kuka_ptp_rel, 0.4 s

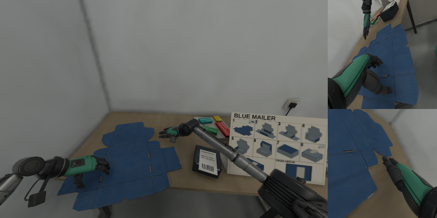R joints 56 29 -50 78 50 -57 -5, 631 -111 776, 5 -5 -100, 79 61 0, 28, tips 55 104 75, 27 143 97, 5 150 107, -17 145 97, -40 123 85. L joints 6 45 1 114 73 -73 -44, 444 251 795, 6 -4 -100, -51 86 -7, 80, tips 15 -1 124, 21 -95 125, 4 -95 125, -12 -96 122, -28 -98 106. Torso joints 215. Base. Camera 165 -9 1289, 86 -9 -50, -9 -100 2

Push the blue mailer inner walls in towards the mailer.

R: PTP_REL {A1 -1.91, A2 -0.65, A3 -1.54, A4 10.49, A5 -14.44, A6 -13.77, A7 25.21}
R: GRIP(27.6)
L: PTP_REL {A1 -16.93, A2 -3.71, A3 15.42, A4 8.18, A5 -4.99, A6 4.53, A7 9.40}
L: GRIP(64.2)
L: SET_thumb({thumb_x 0.0, thumb_y -4.3, thumb_z 0.0})
L: SET_index({index_x -0.1, index_y 9.8, index_z -0.1})
L: SET_middle({middle_x 0.0, middle_y 5.6, middle_z 0.0})
L: SET_ring({ring_x 0.0, ring_y 10.8, ring_z 0.0})
L: SET_little({little_x -0.2, little_y 8.2, little_z 3.7})
